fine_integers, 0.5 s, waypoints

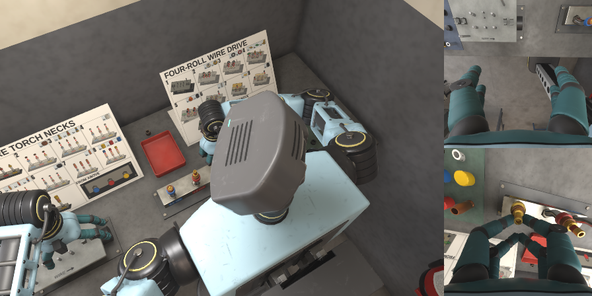R 380 -49 144, 0 0 -100, -24 97 0, 6, tips 18 -11 129, 19 12 129, -19 6 130, -19 -4 131. L 245 375 332, 0 0 -100, 0 -100 0, 112, tips 19 66 131, 19 -66 131, -19 -66 131, -19 66 131. Base. Camera -88 165 1079, 45 -23 -86, -49 -87 -2
37995,-4925,14365,-3731,31151,37,617,1839,-1063,12890,1857,1173,12938,-1857,587,13039,-1857,-377,13053,24518,37488,33233,31392,1,-45,11170,1857,6609,13105,1857,-6613,13101,-1857,-6612,13102,-1857,6611,13102,0,0,0

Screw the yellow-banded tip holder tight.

37818,-5019,14439,-3795,31169,22,1300,1865,-1548,12931,1857,1601,12992,-1857,1122,13072,-1857,-911,13096,24425,37431,33279,31406,0,-18,11170,1857,6609,13105,1857,-6613,13101,-1857,-6613,13102,-1857,6611,13102,3,-11,-1
